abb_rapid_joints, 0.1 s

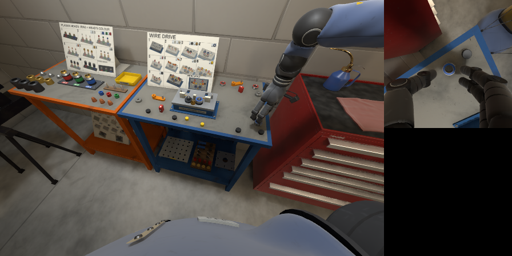R joints 129 61 -128 129 -77 12 29, 575 -382 57, 0 1 -100, -57 82 1, 51, tips 0 -37 176, 15 36 178, -15 37 178. Torso joints 606. Base. Camera 131 -13 537, 63 -4 -77, -7 -100 -1
MoveAbsJ [129.4,61.0,-128.0,128.8,-76.7,12.4,28.7], vmax, fine, tool0;
g_MoveTo 51.4;
Set_thumb [0.0,-37.5,176.1];
Set_index [15.2,36.1,178.0];
Set_middle [-15.2,36.8,177.8];
Set_torso [606.1];
Set_base [0.0,0.0,0.0];

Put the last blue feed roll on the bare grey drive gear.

MoveAbsJ [128.8,60.9,-128.0,129.0,-76.5,11.7,28.9], vmax, fine, tool0;
g_MoveTo 51.5;
Set_thumb [0.0,-37.6,176.1];
Set_index [15.2,36.2,177.9];
Set_middle [-15.2,36.9,177.8];
